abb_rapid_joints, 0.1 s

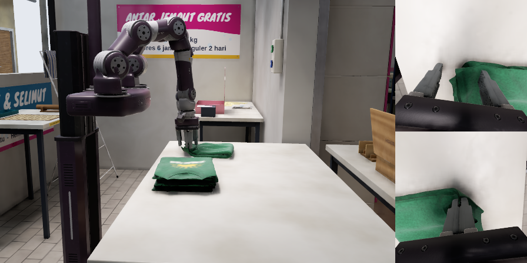R joints -42 42 26 104 -20 7 -24, 325 36 48, 5 -1 -100, -100 6 -5, 4. L joints 2 15 71 97 -8 -9 -93, 308 192 27, 10 -2 -99, 98 -16 11, 68. Torso joints 767. Base. Camera 453 -1531 400, -6 98 -18, 100 6 1
T_ROB_R: MoveAbsJ [-41.8,42.1,25.9,103.8,-20.3,6.9,-24.3], vmax, fine, tool0;
T_ROB_R: g_MoveTo 3.9;
T_ROB_L: MoveAbsJ [1.6,14.6,70.9,97.1,-7.5,-8.6,-93.4], vmax, fine, tool0;
T_ROB_L: g_MoveTo 68.0;
Set_torso [766.5];
Set_base [0.0,0.0,0.0];

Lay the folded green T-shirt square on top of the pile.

T_ROB_R: g_MoveTo 0.0;
T_ROB_L: MoveAbsJ [2.2,13.6,73.7,97.3,-6.7,-14.0,-95.0], vmax, fine, tool0;
Set_base [-0.1,0.0,0.0];
